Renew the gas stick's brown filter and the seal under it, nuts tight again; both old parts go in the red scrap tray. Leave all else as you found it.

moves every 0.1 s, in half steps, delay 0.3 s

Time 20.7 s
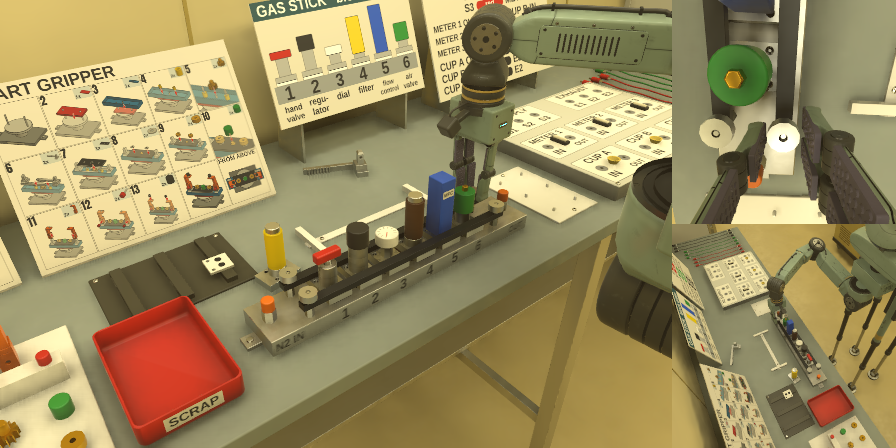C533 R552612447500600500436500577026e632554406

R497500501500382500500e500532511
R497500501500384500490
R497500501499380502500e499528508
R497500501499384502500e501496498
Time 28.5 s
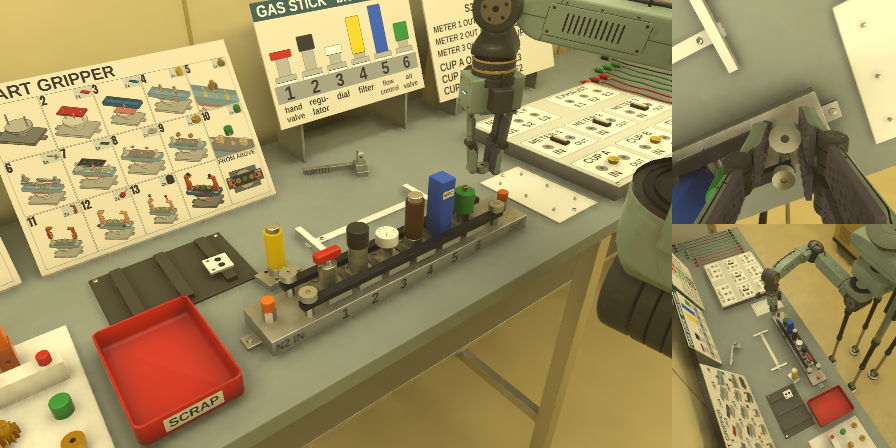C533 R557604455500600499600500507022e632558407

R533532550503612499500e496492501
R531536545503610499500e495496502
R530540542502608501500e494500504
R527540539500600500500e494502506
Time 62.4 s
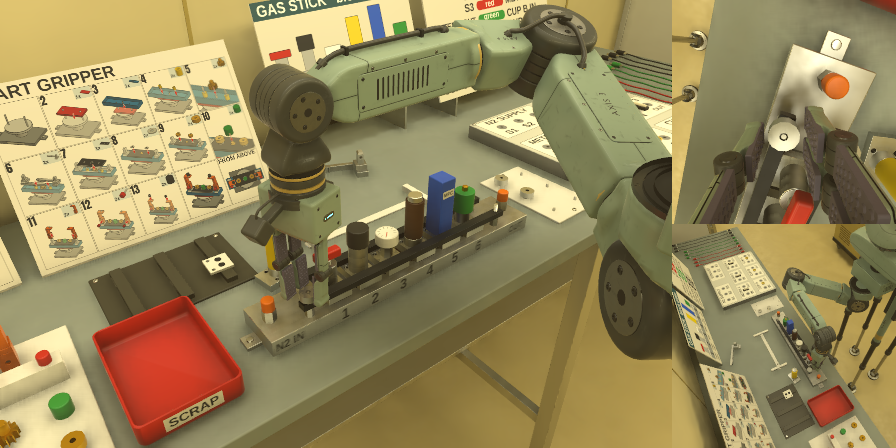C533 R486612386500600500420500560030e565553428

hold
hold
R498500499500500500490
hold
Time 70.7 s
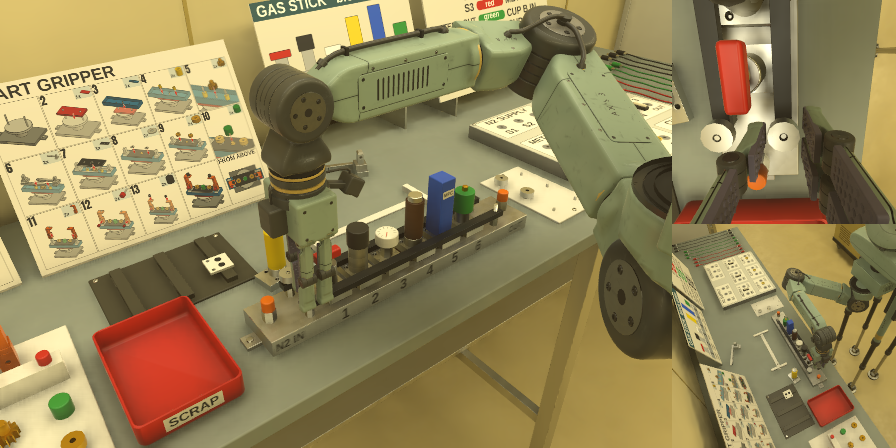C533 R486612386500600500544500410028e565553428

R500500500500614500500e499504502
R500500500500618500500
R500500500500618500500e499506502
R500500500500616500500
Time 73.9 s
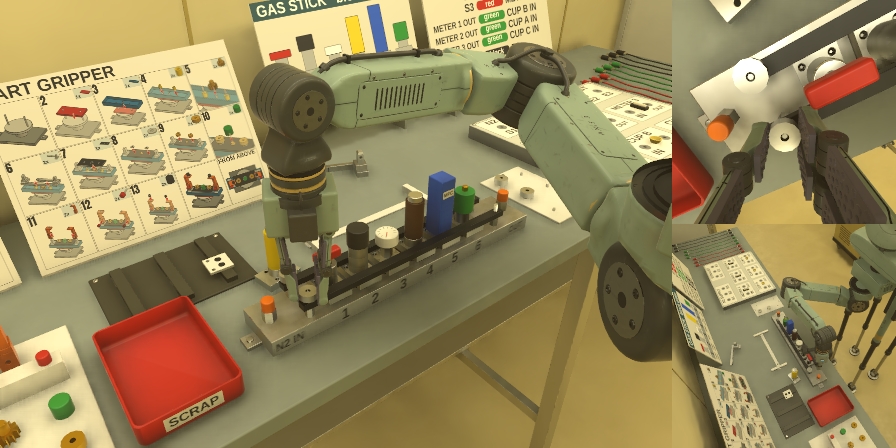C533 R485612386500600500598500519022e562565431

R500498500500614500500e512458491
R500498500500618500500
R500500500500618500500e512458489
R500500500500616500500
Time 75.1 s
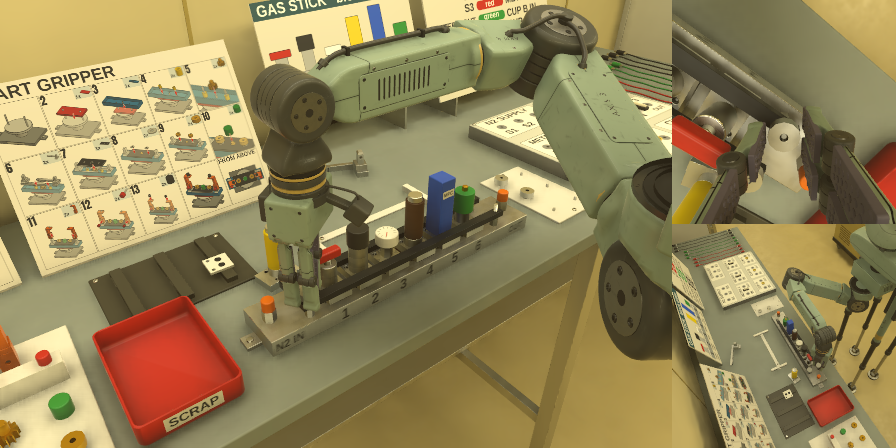C533 R486612386500600500458500409028e566553428

R500500500500618500500e501502503
R500500500500614500500e502500501
R500500500499616502500e502504501
R500500500500610500500
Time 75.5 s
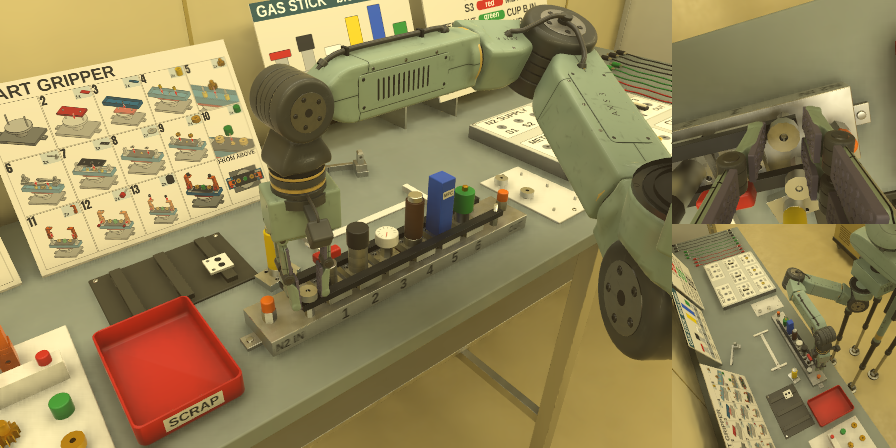C533 R486612386500600500403500477028e565553428

R500500500500572500500
R500500500500528500500
R500500500
hold
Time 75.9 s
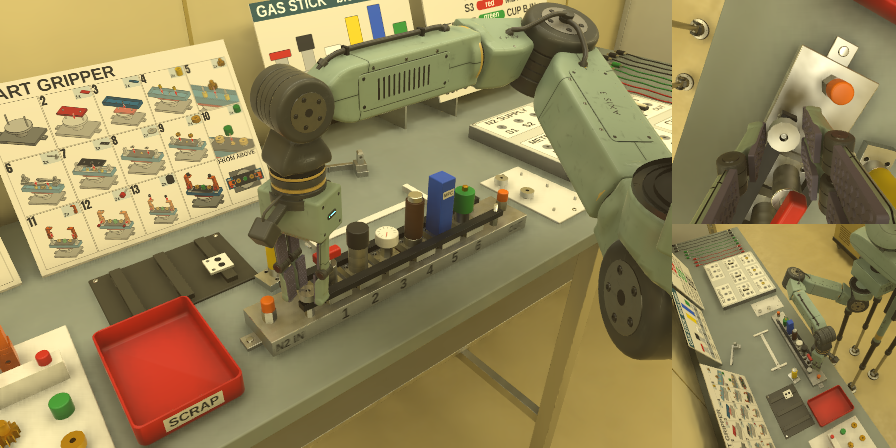C533 R486612386500600500417500555028e566552428

hold
R500500500500450500487
R500500500500400500500
R500500500500386500500e492542512
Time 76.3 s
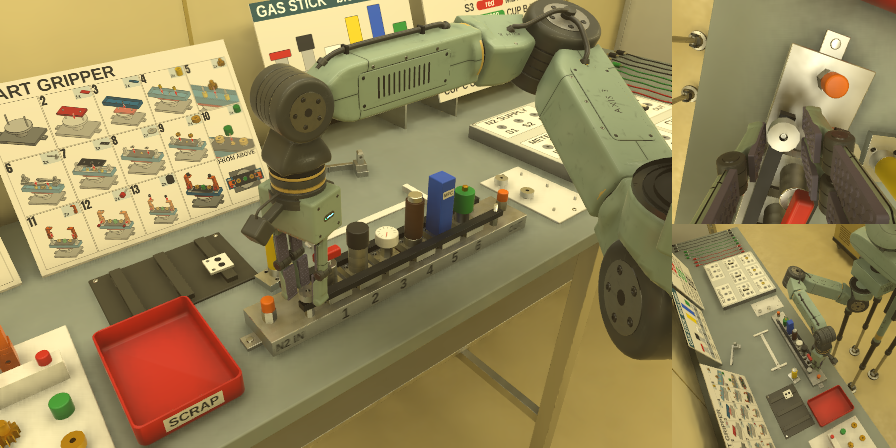C533 R486612386500600500420500561028e566551427

R499500502500384500500
R498500499500382500500e488538509
R498500499500382500500
R498500499500384500490e490528505
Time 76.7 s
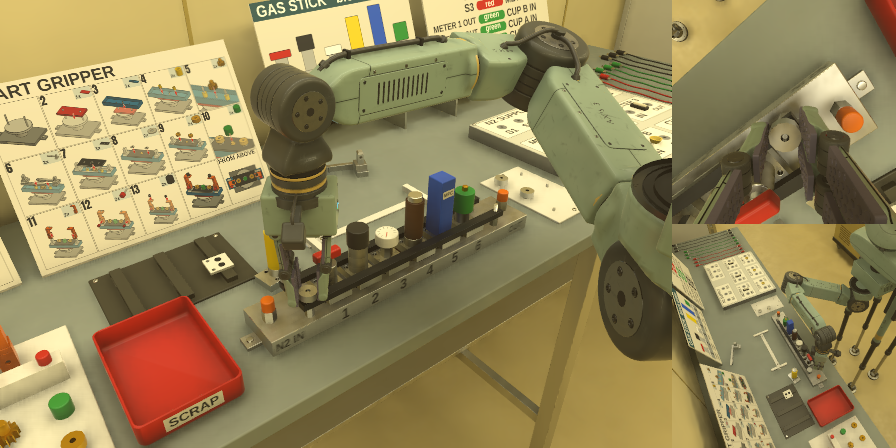C533 R486612386500600500400500495023e565558430

R498500499500384500500e499504502
R498500499499380502500e500502500
R498500499500382500500e502498501
R498500499500384500500e500498500
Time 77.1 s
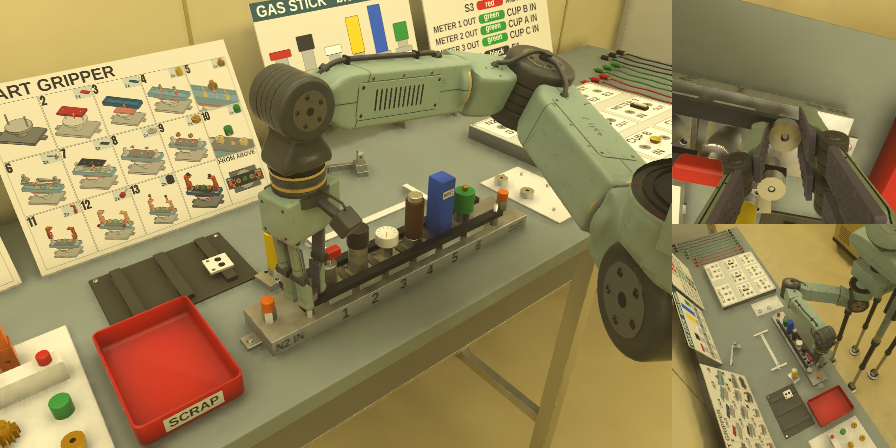C533 R486612386500600500441500419022e562566431

R501500498500384500500e497510501
R501500498500382500500e502500501
R501500498498384499500e502500501
R501500498498384499500e503492499
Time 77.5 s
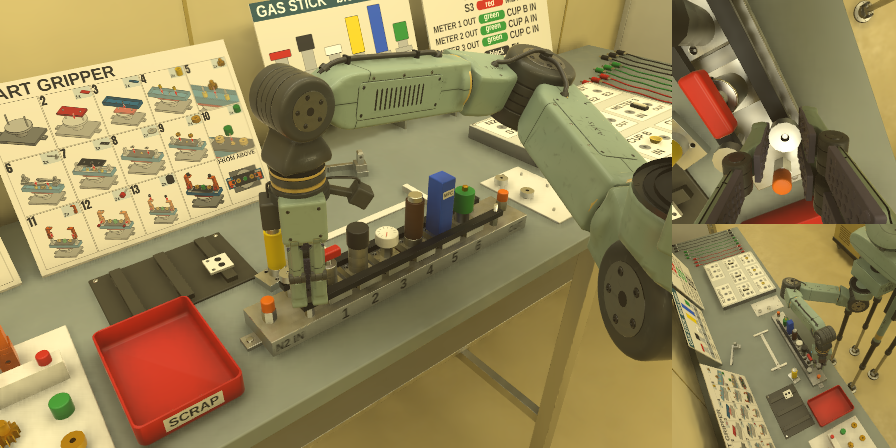C533 R486612386500600500527500404022e562566431

R501500498500380500500e499494497
R501502498500380500500e497508501
R501502498500390500500e499494497
R500502500500430500500
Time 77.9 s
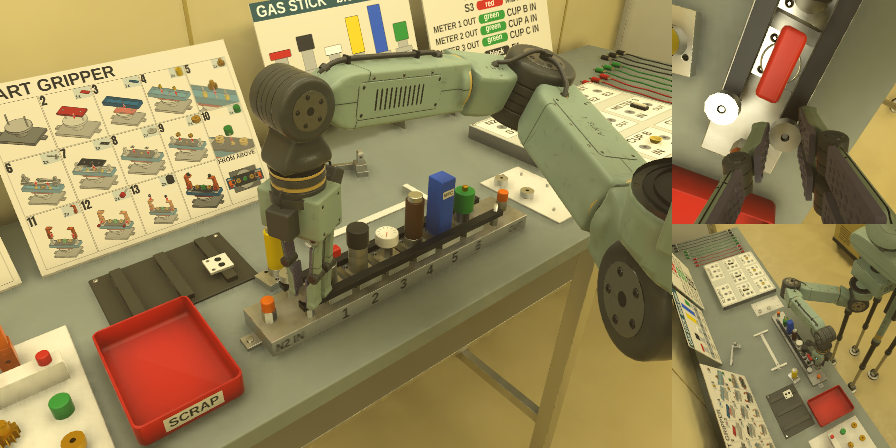C533 R485612386500600500591500460022e562566431

R502502501500478500510
R502502501500542500506e506480496
R500502500500592500500
R500498500500612500500e510460491
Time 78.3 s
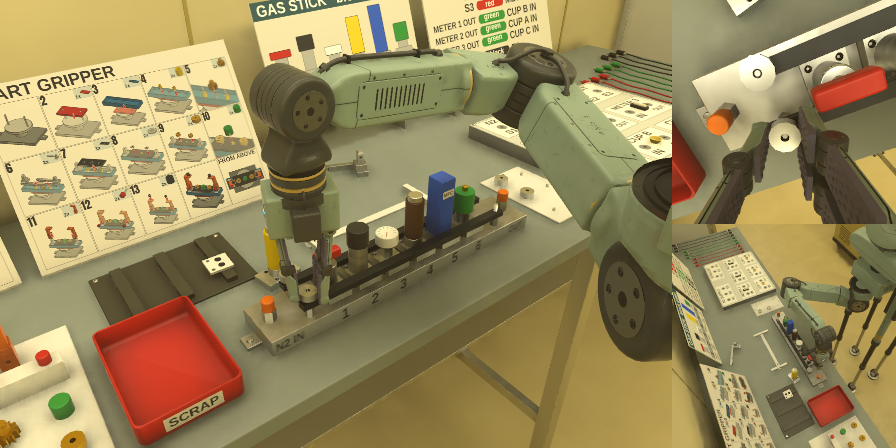C533 R485612386500600500597500523022e562565431

R500498500498616499500
R500500500500618500500e511454487
R500500500500618500500e507472492
R500498500500616500500e503488497
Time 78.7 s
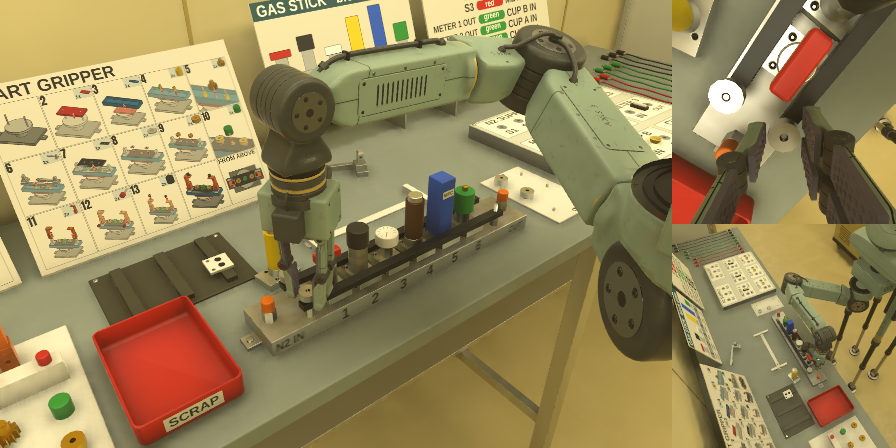C533 R486612386500600500591500458028e564559430

R500500500500616500500e501502503
R500500500500618500500e502500501
R500500500500620500500e499506502
R500500500500618500500e502500501
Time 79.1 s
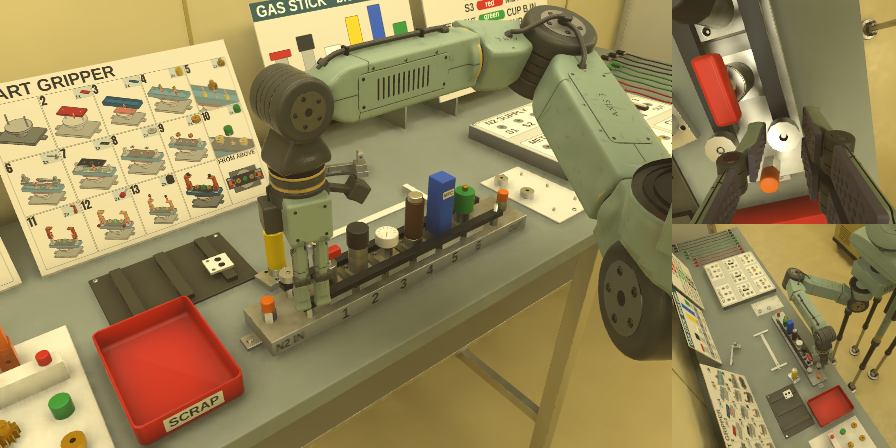C533 R485612386500600500524500403028e565553428

R500500500500618500500e500500500
R500500500500618500500e502500501
R500500500500616500500e499504502
R500500500500616500500e500500500
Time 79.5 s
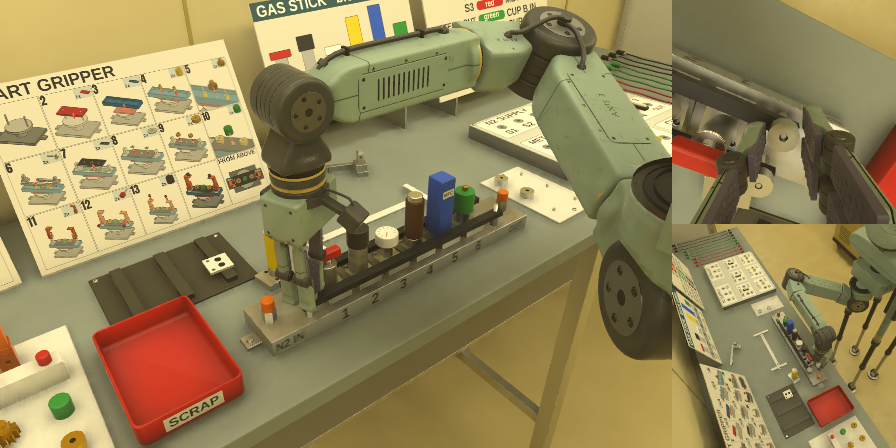C533 R486612386500600500438500421028e565554428

R500500500500618500500e500502500
R500500500500620500500e503496499
R500500500500602500487
R500500500500516500500
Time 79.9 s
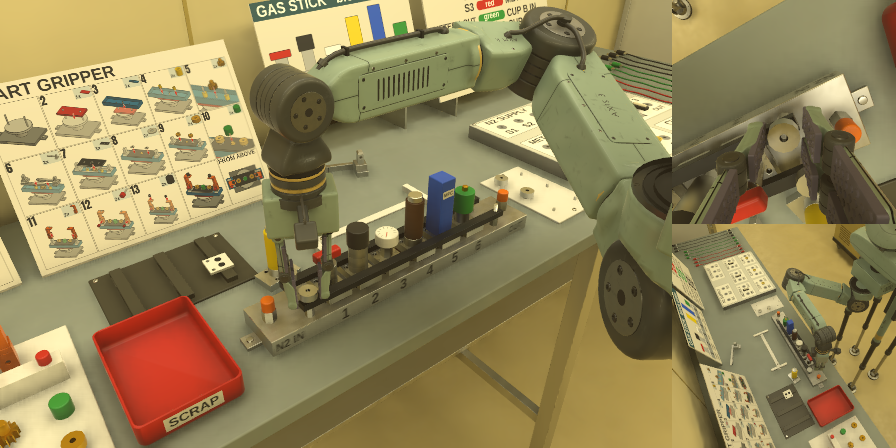C533 R486612386500600500400500498028e565554428

R500500500500430500500
R500500500500390500500
R498500499500380500500e490540511
R498500499500384500500
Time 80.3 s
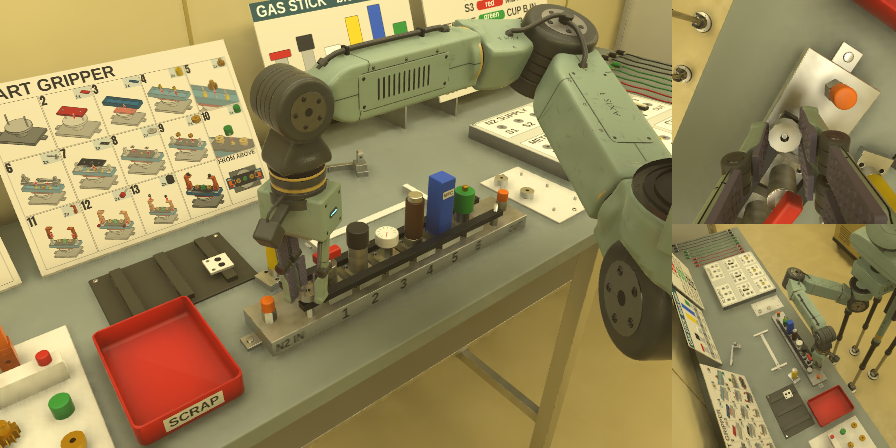C533 R486612386500600500407500536023e566553428

R498500499499384502490
R500500500498382499500e491540507
R500500500500380500500e500502500
R500500500500382500500e502498501
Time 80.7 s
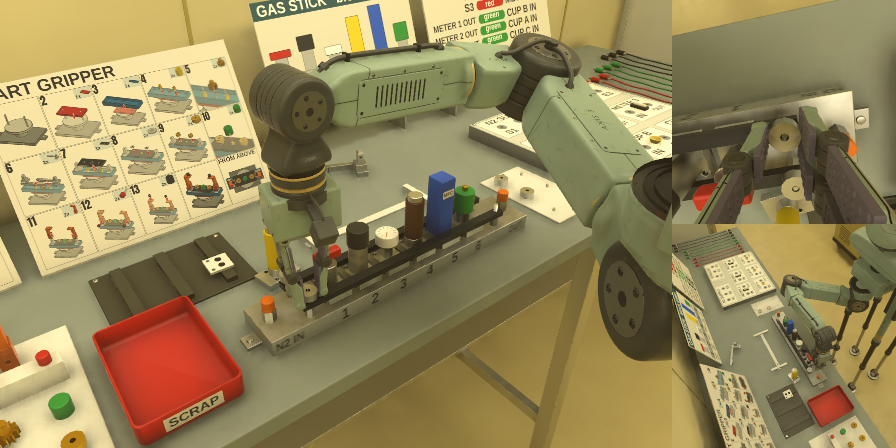C533 R486612386500600500413500451022e563562430

R501500498500382500500e500498500
R501500498500382500500e501494498
R501502498500382500500e497510501
R500502500500382500500e500500500
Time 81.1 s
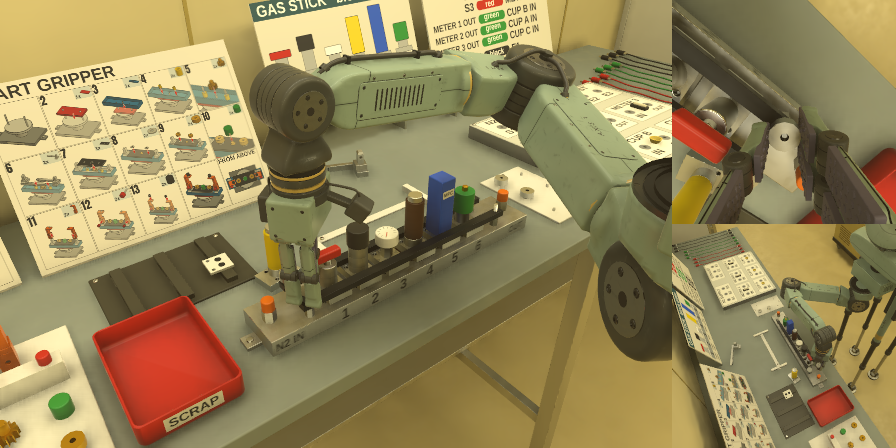C533 R486612386500600500484500401022e562566431

R500502500500382500500e500500500
R500502500500384500500e501494498
R500502500500382500500e501496498
R500502500500384500500e497510501
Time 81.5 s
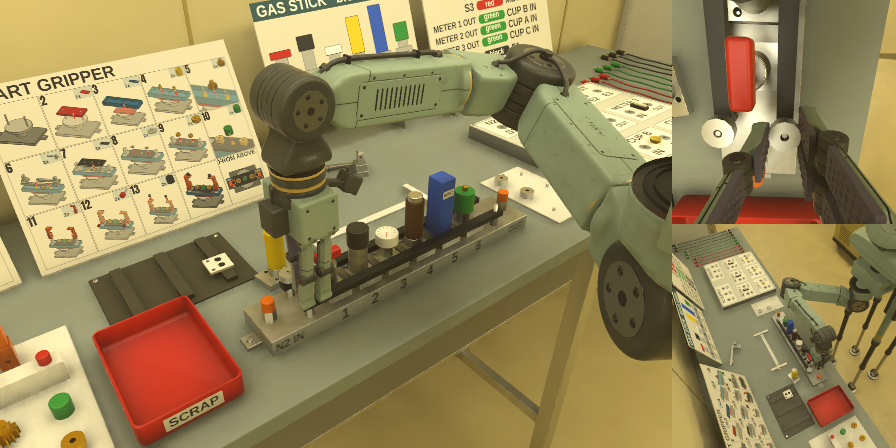C533 R485612386500600500567500426022e562566431

R500502500501392498500e500496500
R500502500500432500500
R500502500500476500500
hold
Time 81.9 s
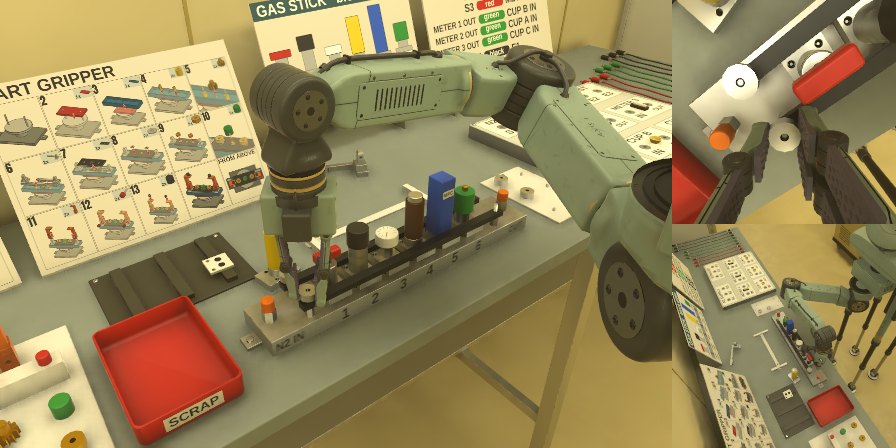C533 R485612386500600500600500506022e562566431

hold
R500502500500550500510e506478496
R500502500500600500506
R500502500500616500500e510460491
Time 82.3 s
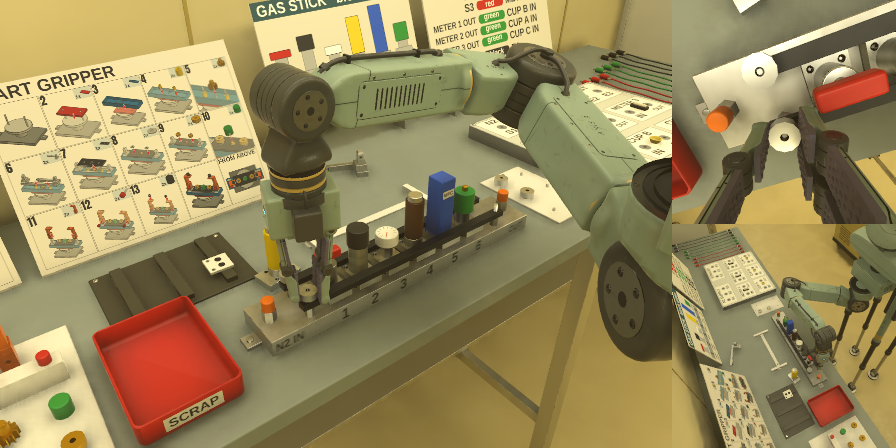C533 R486612386500600500597500526022e562565431

R500500500500618500500
R500498500500618500500e511452487
R500498500500618500500e507472492
R499498502500620500500e503490497
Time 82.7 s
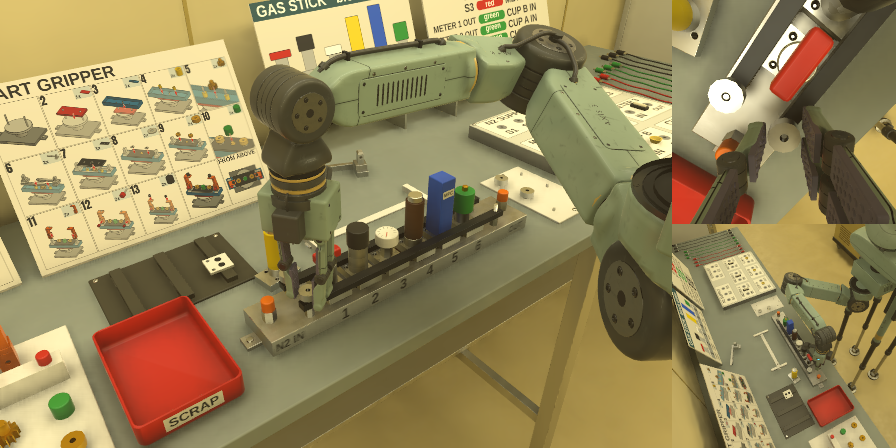C533 R485612386500600500590500457028e564559430

R500500500498620499500e502502501
R500500500500616500500e502498501
R500500500500616500500e500500500
R500500500500618500500e500500500
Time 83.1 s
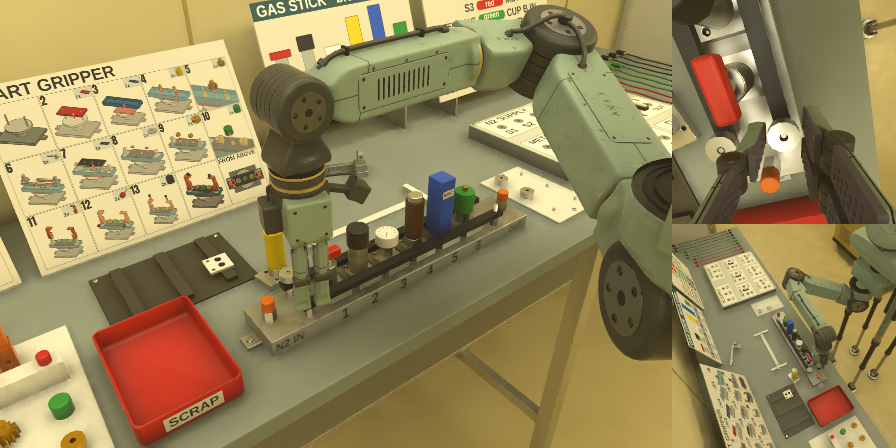C533 R485612386500600500522500403028e565553428

R500500500500616500500e499512504
R500500500500616500500
R500500500500618500500e503494499
R500500500500618500500e502498501
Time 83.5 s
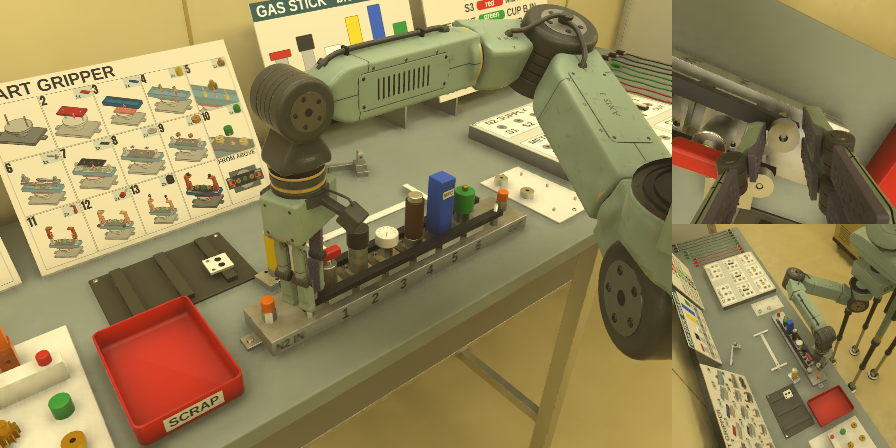C533 R486612386500600500439500421028e566553428

R500500500500614500500e499510504
R500500500500618500500e500500500
R500500500500602500487
R500500500500516500500
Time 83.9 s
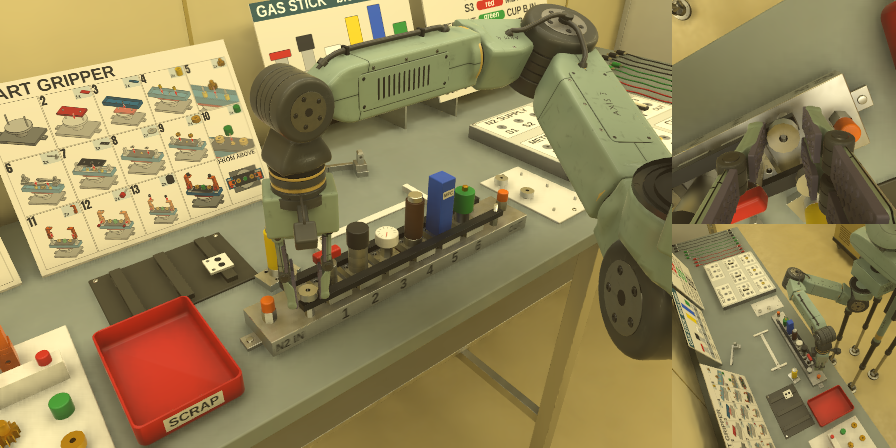C533 R486612386500600500400500498028e566553428

R500500500500430500500
R500500500500390500500e492540512
R500500500500382500500
R499500502500384500500e490540509
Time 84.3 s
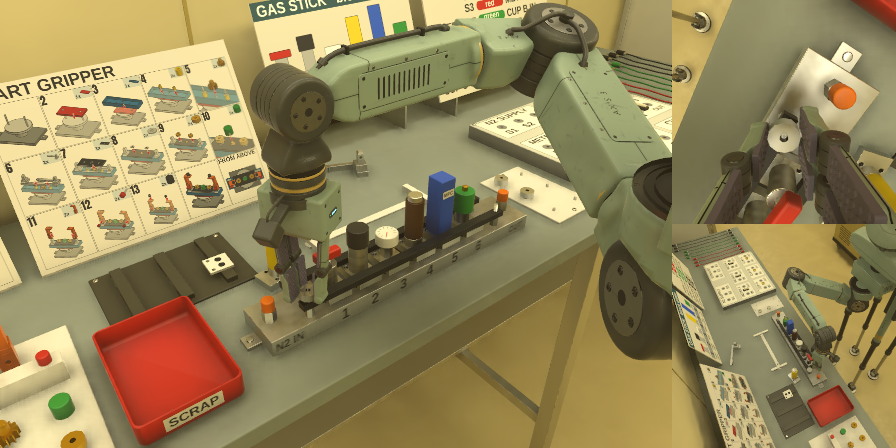C533 R486612386500600500407500536023e566553428

R499502502500380500490
R498502499500382500500e487536506
R498502499500384500500e497506501
R498502499500384500500e502498501
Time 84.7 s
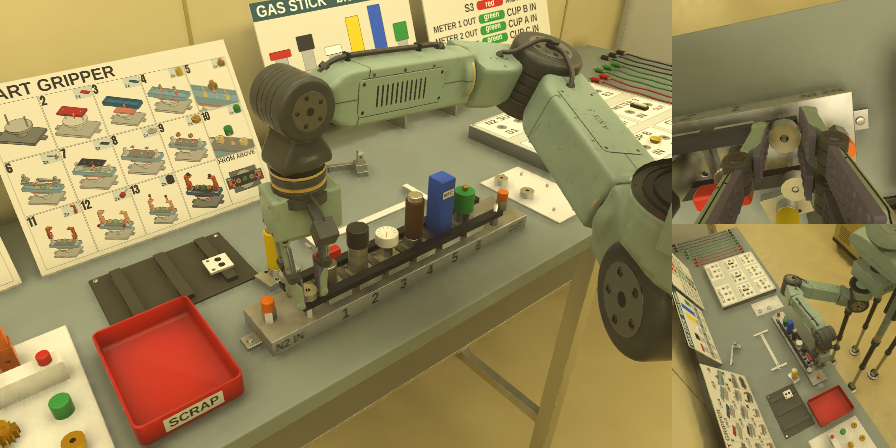C533 R486612386500600500414500450022e564562430

R500502500500384500500e499508502
R498502499498380499500e500500500
R498502499500382500500e497508501
R498502499500382500500e500500500
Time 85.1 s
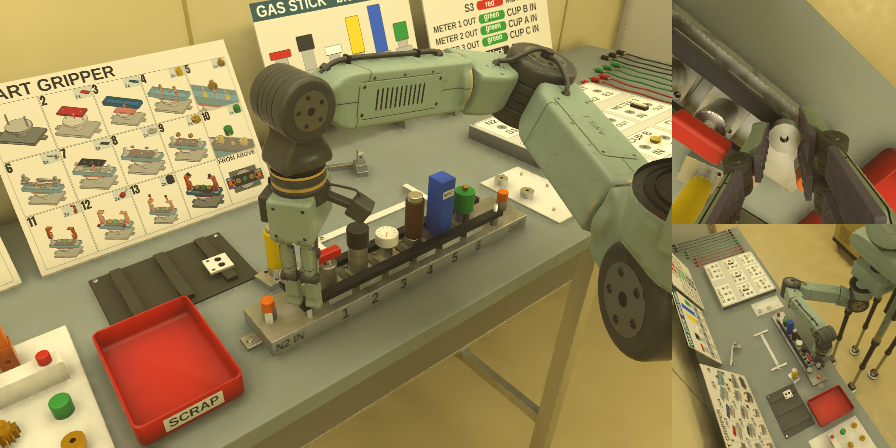C533 R486612386500600500484500401022e562565431

R498502499500382500500e500498500
R500502500500384500500e502500501
R500502500500382500500e503494499
R501498498500384500500e498500499
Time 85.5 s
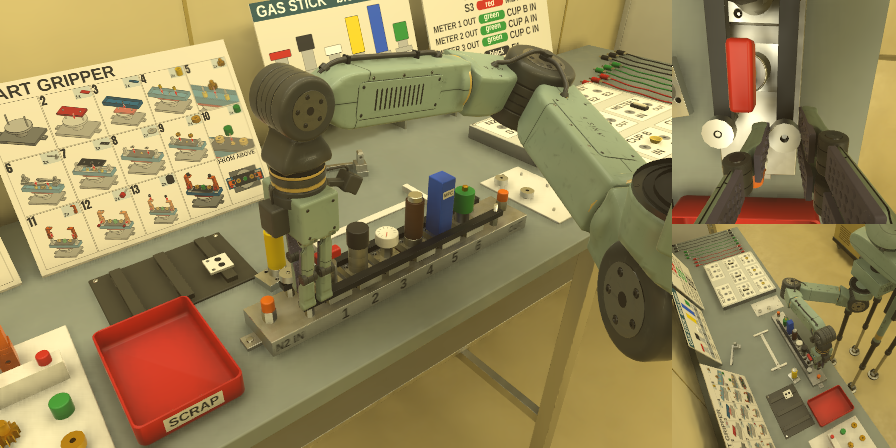C533 R486612386500600500568500426022e562566431

R501494498500390500500e501486496
R500494500500432500500
R500496500500476500500
hold
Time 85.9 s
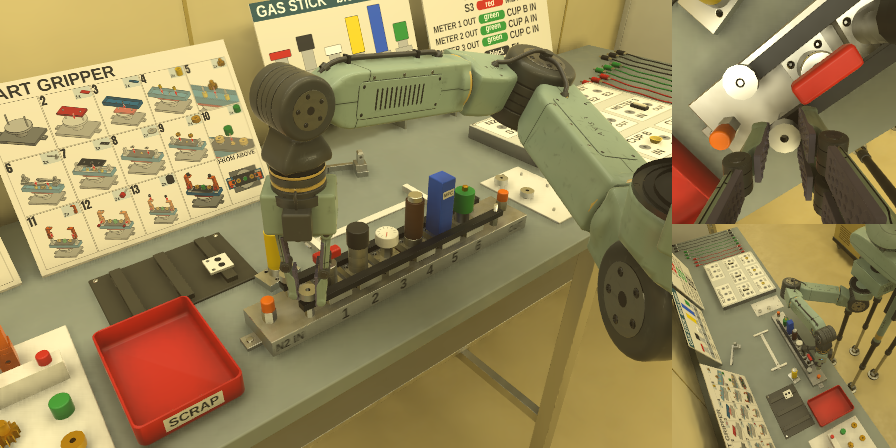C533 R486611386500600500600500506022e562566431

hold
R500482500
R502460501500502500500e502474494
R507438505500504500500e507462492
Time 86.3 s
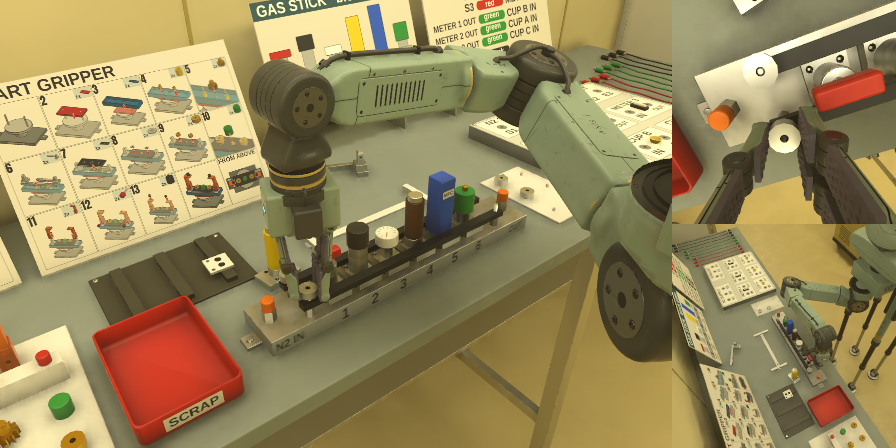C533 R486611386500600500597500526022e563564431

R518426510500510500500e518462491
R543438528500524500500e550474496
R572456549501538498500e587482499
R591468562498550499500e612490495
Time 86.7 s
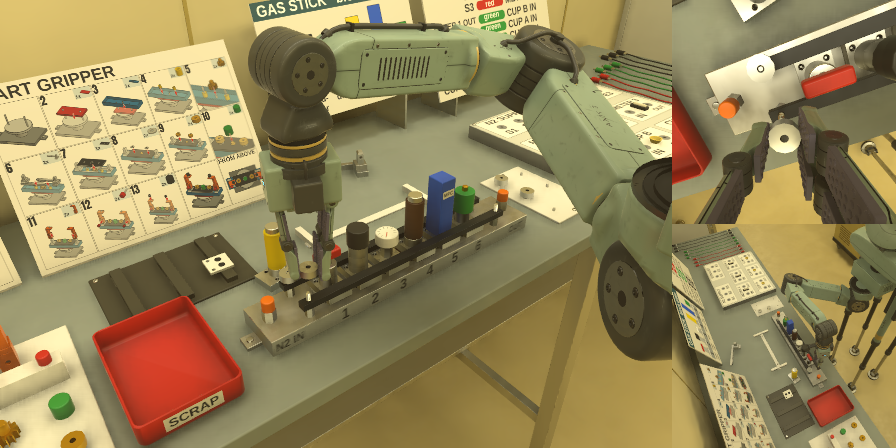C533 R487600387500600500597500523022e563560430

R598476564498552499500e621496487
R600480565501552498500e630474467
R601482567501554498500e632464451
R602484566501554498500e619484451
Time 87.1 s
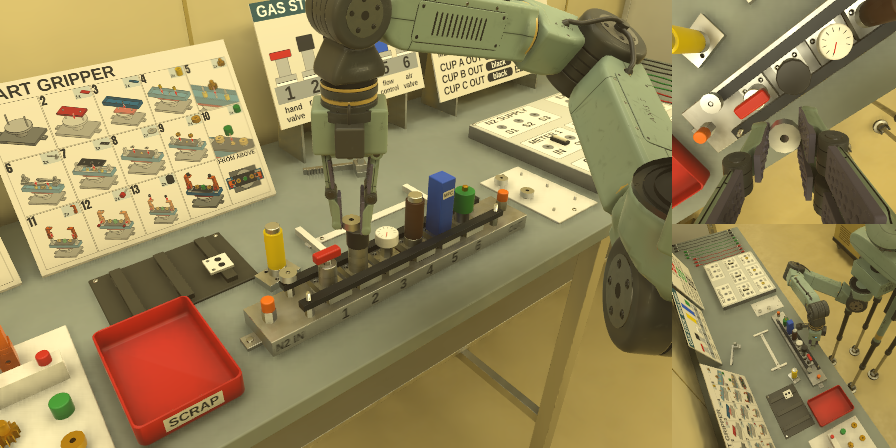C533 R503591397499600500600501493022e581555429

R601486567499554497500e606502452
R603490568499554497500e598510450
R601498567501554498500e591502441
R601504567501554498500e588482425
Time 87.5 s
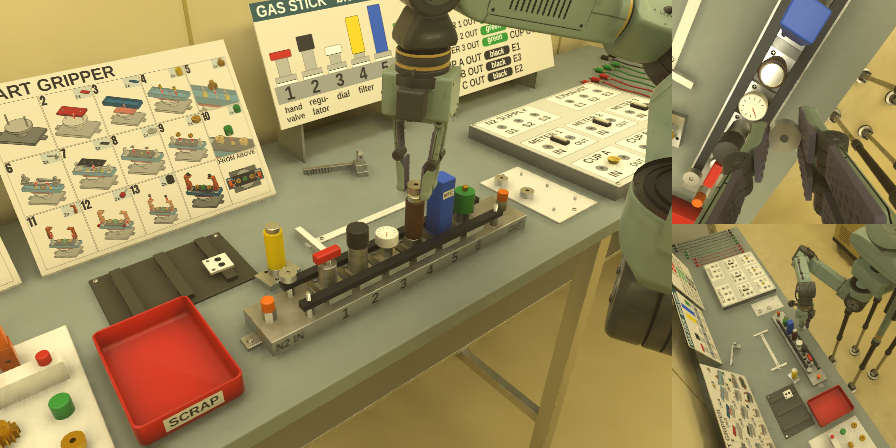C533 R525587412499600500589501454022e609551420

R601512567501554498500e577486425
R594530563503554499500e563510442
R591550562503554499500e555524452
R588560558500552500500e547526457
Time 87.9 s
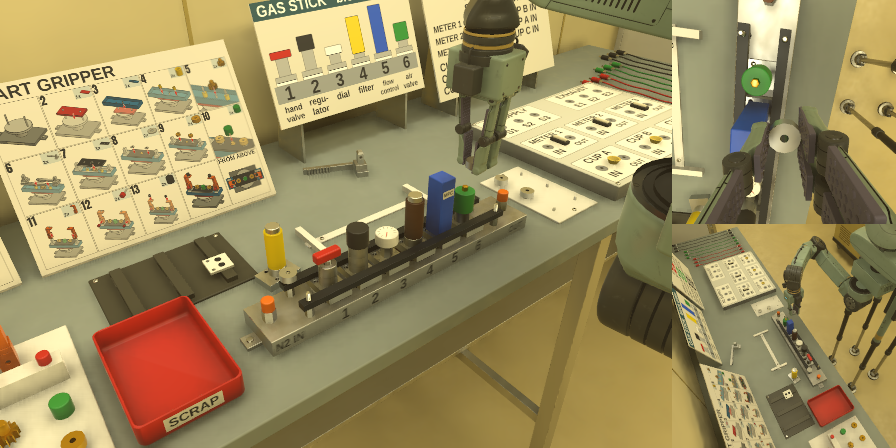C533 R548587426500600499563499422022e630551406

R588564558500554500500e541530461
R584566557501554498500e535530468
R581570554501552498500e529530472
R574576549503550499500e525532477
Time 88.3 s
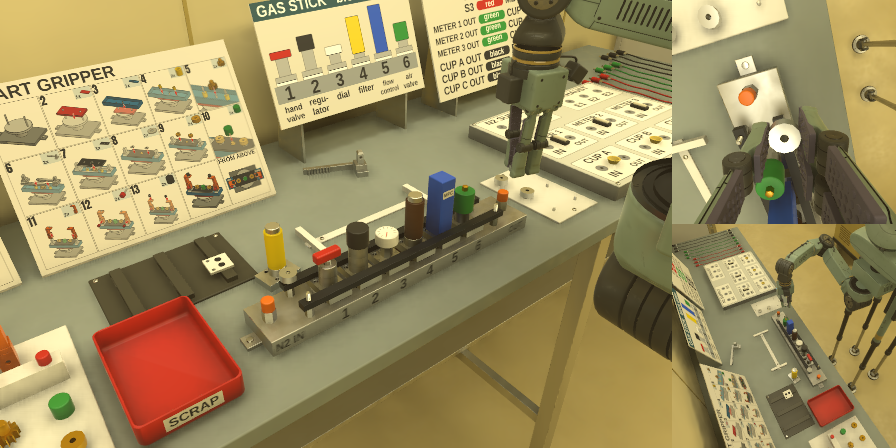C533 R568598439499600499527499404022e642555395

R560572540503544499500e519530483
R543558530503534499500e512524491
R525542519500522500500e505516498
R510526508e502512501
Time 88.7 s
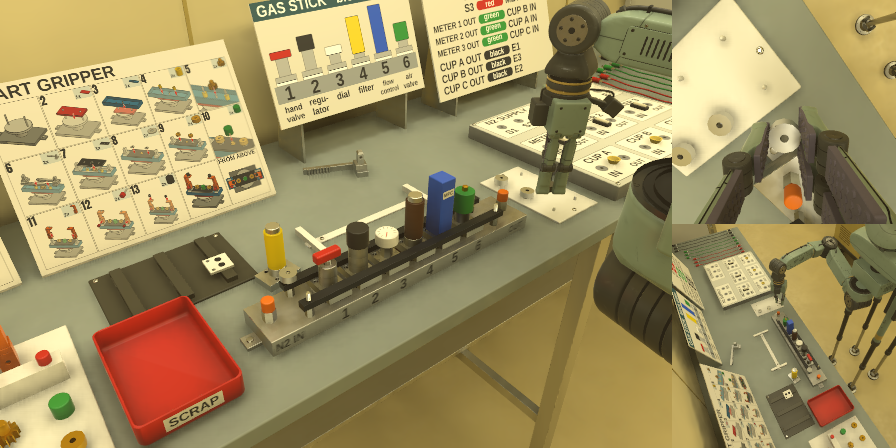C533 R585613450500600499488499401022e649562388

R503520503501502498500
R500516500
R498516499
hold
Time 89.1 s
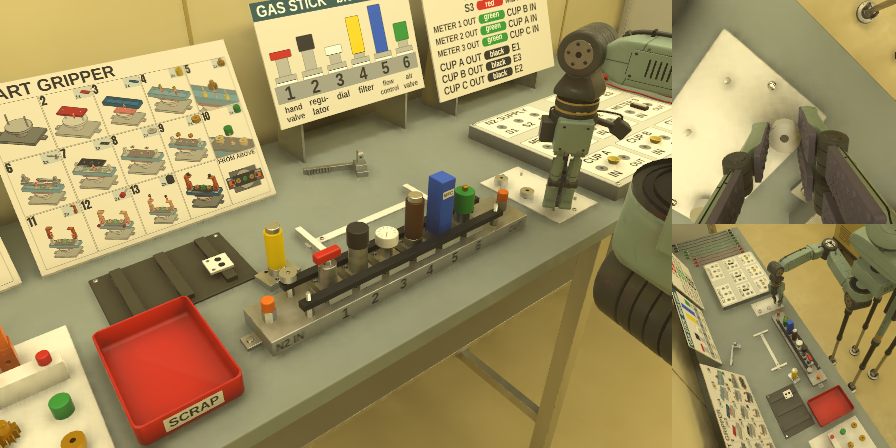C533 R590622454500600499474499403022e651566387

hold
R500502500499500502510
R500502500499500502509
hold
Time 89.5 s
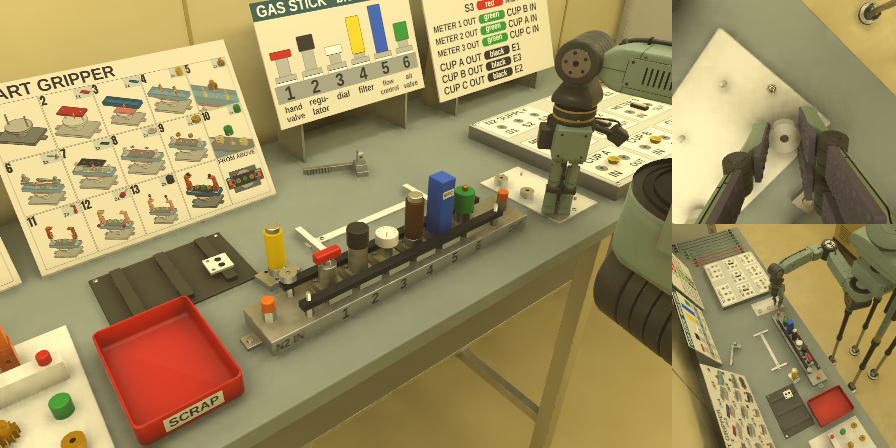C533 R590624454501600500474500403022e651568387

hold
R498496499
R496476499500504500500
R489454496500508500500
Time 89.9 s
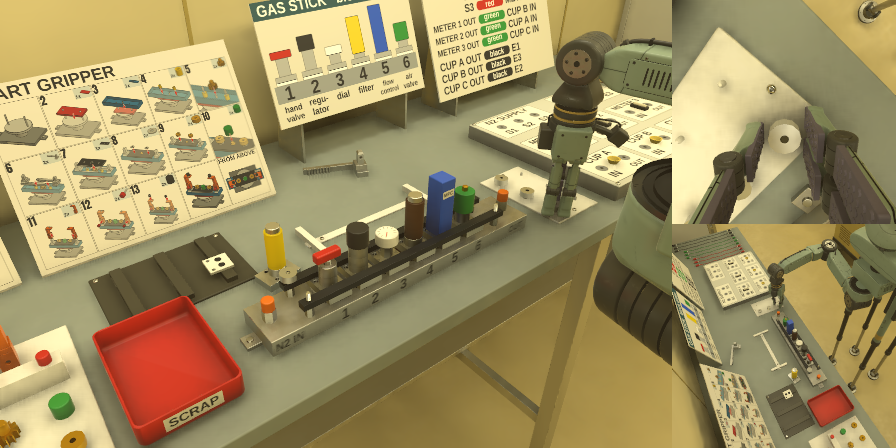C533 R590625454500600499474499403031e651568387

R466438482501522498500e488456504
R443432469500538500500e481442506
R425426461500550500500e470434513
R417428458500552500500e465434515
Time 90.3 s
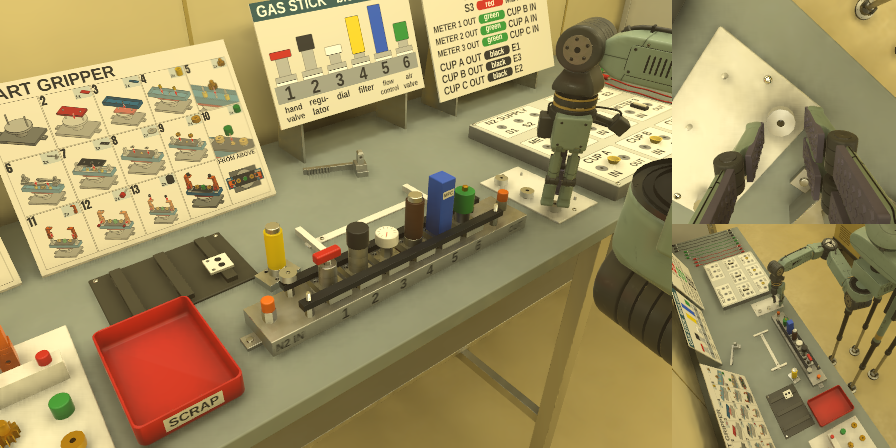C533 R588618453500600500469500405031e650566388

R410432454500552500500e460446524
R407434452499554502500e459464532
R410440454497554501500e456480542
R405442450497554501500e447488554
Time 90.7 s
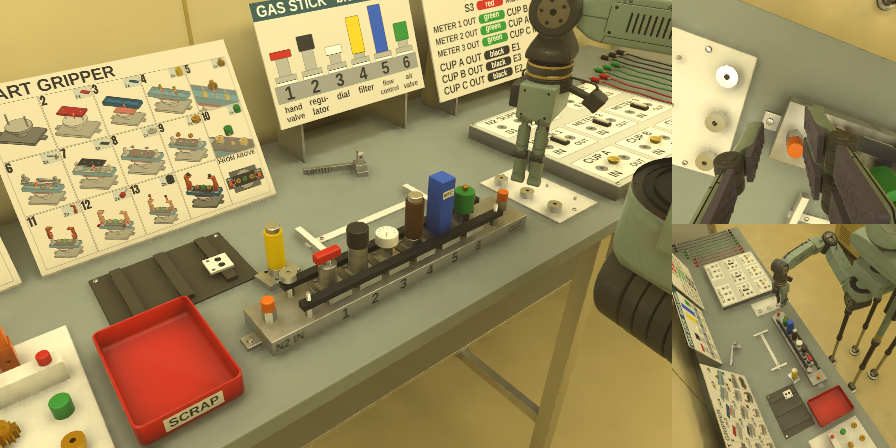C533 R571602444500600501437501422031e644552390

R400460448500554500500e441496560
R398480447500554500500e433492557
R394494446499554502500e424492558
R390500444499554502500e418486554
